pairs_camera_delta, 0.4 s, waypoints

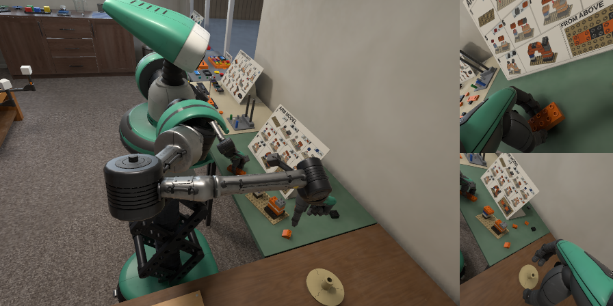R 190 165 698, -16 81 56, 67 -33 67, 50, tips 15 14 125, 23 79 126, 6 79 125, -10 40 66, -21 39 59. L 35 84 1321, -11 79 61, -60 43 -67, 26, tips 16 -25 124, 23 -66 125, 5 -65 125, -10 -40 61, -21 -40 55. Base. Camera 884, 11 -79 -60

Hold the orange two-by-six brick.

R: position x=+0 y=+0 z=+0 grip=-1 thumb thumb_x=+0 thumb_y=+0 thumb_z=+0 middle middle_x=+0 middle_y=+0 middle_z=+0 ring ring_x=-1 ring_y=+0 ring_z=+0 little little_x=-1 little_y=+0 little_z=+0 | L: position x=+7 y=-26 z=-25 rotation rx=-0.2 ry=+1.1 rz=+0.9 grip=-15 thumb thumb_x=+3 thumb_y=-29 thumb_z=-10 index index_x=-2 index_y=+15 index_z=-5 middle middle_x=+0 middle_y=+15 middle_z=-6 ring ring_x=+0 ring_y=+0 ring_z=-3 little little_x=+0 little_y=+0 little_z=-2 | base forward=+0 left=+0 turn_left=+0.0
